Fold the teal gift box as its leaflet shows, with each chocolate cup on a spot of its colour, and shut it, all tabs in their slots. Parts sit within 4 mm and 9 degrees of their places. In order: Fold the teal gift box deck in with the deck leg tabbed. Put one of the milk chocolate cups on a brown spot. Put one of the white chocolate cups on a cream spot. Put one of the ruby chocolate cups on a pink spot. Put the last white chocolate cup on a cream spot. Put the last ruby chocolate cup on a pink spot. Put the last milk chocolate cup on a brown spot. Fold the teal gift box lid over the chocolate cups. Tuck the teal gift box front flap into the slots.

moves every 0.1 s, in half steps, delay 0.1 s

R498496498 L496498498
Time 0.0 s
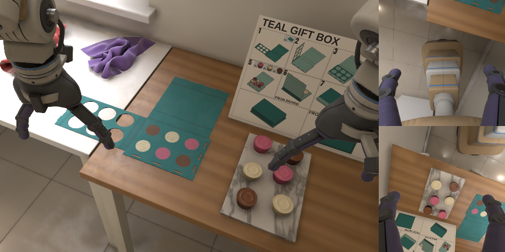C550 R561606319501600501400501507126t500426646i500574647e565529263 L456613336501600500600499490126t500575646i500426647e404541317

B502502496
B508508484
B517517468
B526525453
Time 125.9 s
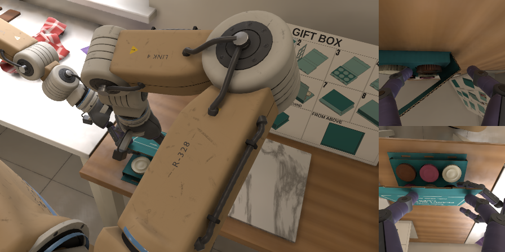C550 R488647357511597523407502536073t500454646i500544647e522557317 L480670385577562484522498598084t500548646i500447648e379600409

L517504493498530500500i500505499
L515508491502522498500
L509508493504512498500
hold
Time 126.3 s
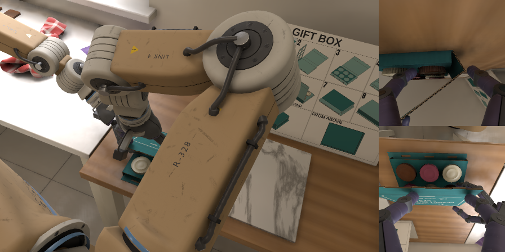C550 R488647357511597523407502536072t500455645i500544647e522557317 L483671384574561472538497593079t500548646i500453646e383600408

L500506496502502500500
Rt500500501
hold
hold
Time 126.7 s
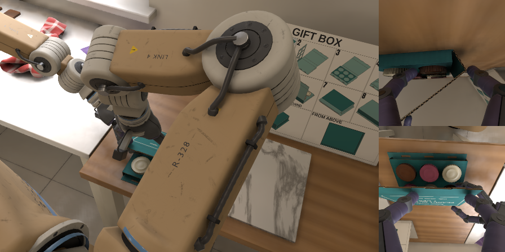C550 R488647357511597523407502536072t500455646i500544647e522557317 L483671384574561471539497592078t500548646i500453646e383600408

R497512484500498502500 L499510486498498504500t500493496i500512489
R494530471498498502500 L502516478494496506500t500490492
R491546461498498502500 L501514482t500492493i500507494
R487554459496498502500 Lt500496501i500503501
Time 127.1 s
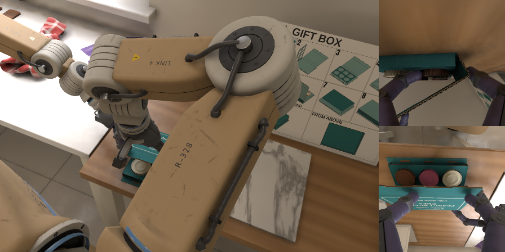C550 R487653353510597522406501534072t500455646i500544647e523560318 L484673381573561469538502593064t500543640i500462637e385602408

R489552465t500499500 Lt500491502i500510501
R492542473e495528516 Lt500485501i500517499
R495526484498500500500e497514510 Lt500483498i500519497
Lt500486498i500516497
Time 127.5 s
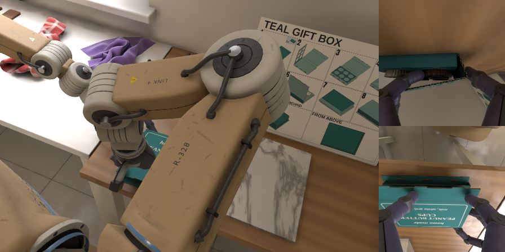C550 R485661348509597521406502534073t500455646i500544647e522565321 L483673381573561469538501593054t500538643i500467638e384602408

Lt500491498i500510499
Lt500497497i500500501
Lt500501497i500494502
Lt500501497i500493502
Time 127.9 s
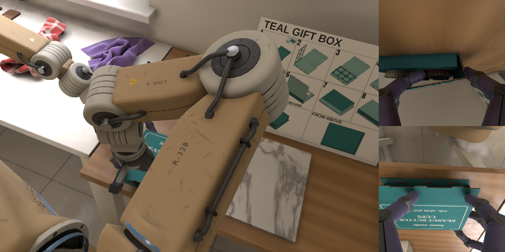C550 R485662348509598520406502534073t500455646i500544646e522565321 L484673381573561469538501593055t500539641i500467638e384602408

Lt500501498i500492503
Li500491503
Li500489503
Li500488504
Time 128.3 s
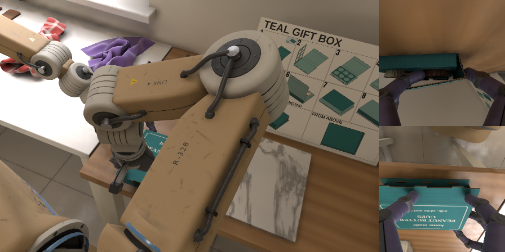C550 R485662348509598520406501534073t500455646i500544646e522565321 L484673381573561470538501593057t500540639i500466638e384602408

R500500498 L498502494500500502500i500487504
R502506494500498500500 Li500486504
R503514492500496500500 Li500485504
R503520492i500501501 Li500484503
R500522494 L500504494i500484503
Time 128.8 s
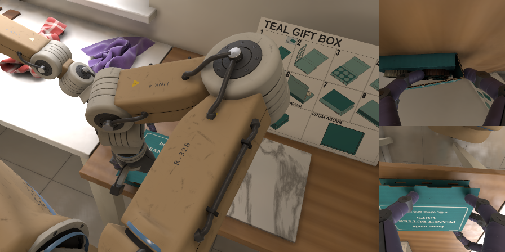C550 R485663347508598521405501532073t500455646i500545646e523567321 L483673381573561469538501593058t500540639i500465639e384602408

R500516494 Li500483503
Li500482503
R502504498 Li500482503
Li500481503
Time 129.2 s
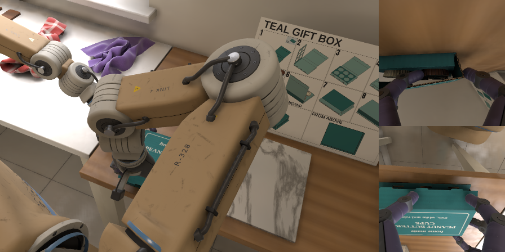C550 R485666347508598521405501532074t500454646i500545647e523569322 L484673382574561469538501593059t500540639i500464639e384602408

Li500480503
Ri500499501
R502504498 Li500479502
R504510500500500498500
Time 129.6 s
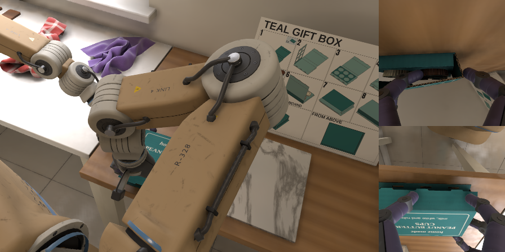C550 R485666347508598521405501532074t500454646i500545647e523569322 L484673382573561469538501593060t500540639i500464640e384602408

R506514504i500499500 Li500479502
R507516509 Li500478502
R507514509500500498500
R506508506t500504500i500494500 Li500478501
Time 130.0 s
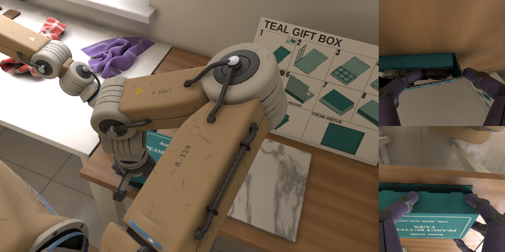C550 R485669348508598521405501531074t500454646i500545647e523571323 L484673382573561470538501593061t500540639i500463640e384602408

Rt500508499i500488499 Li500478501
Rt500500499i500501500
Rt500497500i500503500
Ri500506500
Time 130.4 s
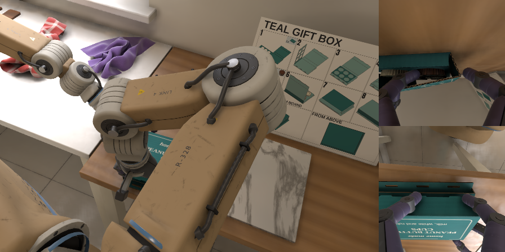C550 R486669348508598521405501531066t500458646i500540646e523572323 L484673382573561469538501593065t500540639i500458641e384602408

Li500483500
R502498498500500500500i500505501 L495506490500504502500i500484500
R504496494500496500500i500505501 L495504490498510504500
R505496492 L493502491498522504500i500486500
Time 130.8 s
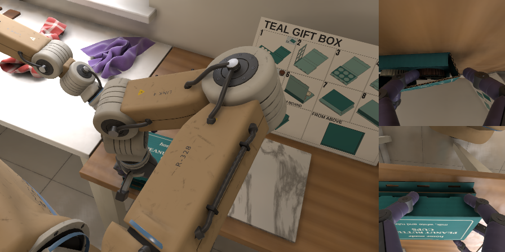C550 R486670348508598520405501531073t500455646i500544646e524572322 L484673382572561468539502592066t500540639i500457641e385601408

R501498492 L493500493498532504500
R498500494 L492500501500538506500i500496500
R498504496 L494498504500538506500i500504500
R498506496i500499500 L494498504500538506500t500496501i500517502
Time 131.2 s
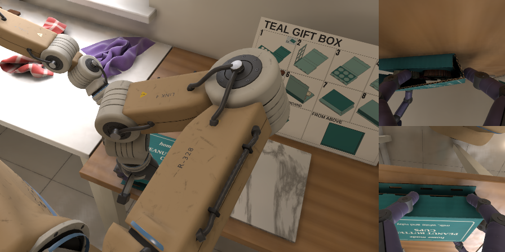C550 R486670347508598521404501529076t500455646i500547647e524572322 L482673381561563451559506581079t500541639i500445641e391599406

R498508496i500498500 L496496504502538506500t500492500i500525500
R498510496 L498496502502528506500t500487499i500527498
R500512496i500498500 Lt500487497i500521496
R500510496i500498500 Lt500491498
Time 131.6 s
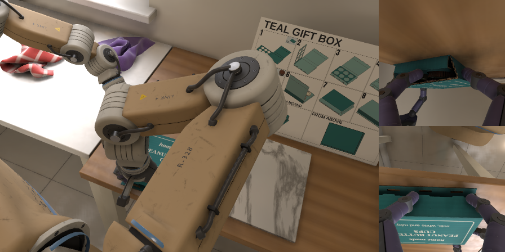C550 R486672346507598521404501529074t500455646i500546647e524574323 L482673383547565440575508566047t500535640i500471640e400598402

R500510498 Li500504499
R500508500i500497500 Lt500508500i500482501
R500504500i500497500 Lt500509500i500478501
Lt500509501i500483501
